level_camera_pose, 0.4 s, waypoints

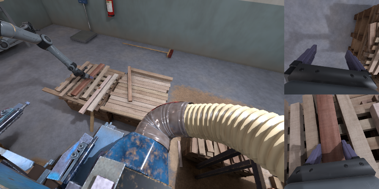R -596 1005 1097, 21 79 58, 94 0 -33, 64. L -1222 777 1417, 5 100 2, 89 -3 -46, 94. Base. Camera 1531, 4 77 64, 100 -5 0
R351751524521579558594500467064 L195694604505600502589497454094 B500500500

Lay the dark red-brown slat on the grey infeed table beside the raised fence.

R351747524521579558594499467054
